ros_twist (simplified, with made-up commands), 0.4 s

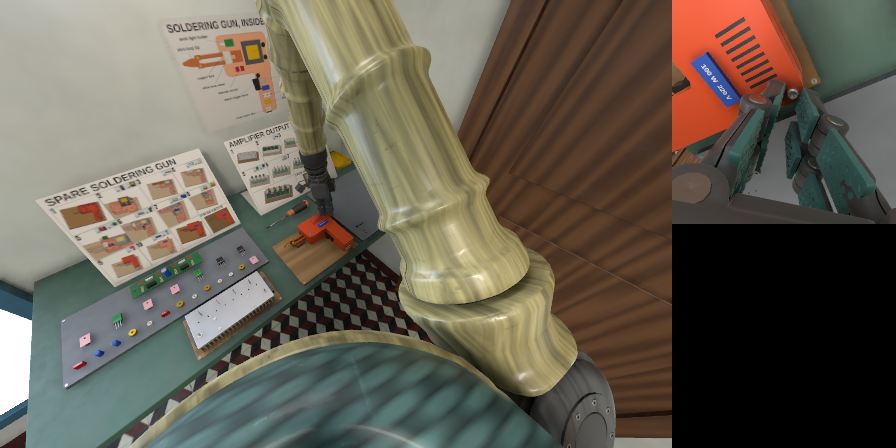R 691 -279 873, -8 -12 -99, 87 -50 0, 15. Base. Head -27 47. Camera 121 -35 1455, 61 -31 -73, -45 -89 0

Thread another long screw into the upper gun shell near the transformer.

twist: {linear: {x: 0.035, y: -0.001, z: 0.001}, angular: {x: 0.02, y: 0.02, z: 2.09}}
gripper: {position: 0.015}
cmd_vel: {linear: {x: 0.000, y: 0.000}, angular: {z: 0.000}}
head: {pan: 0.00, tilt: 0.00}
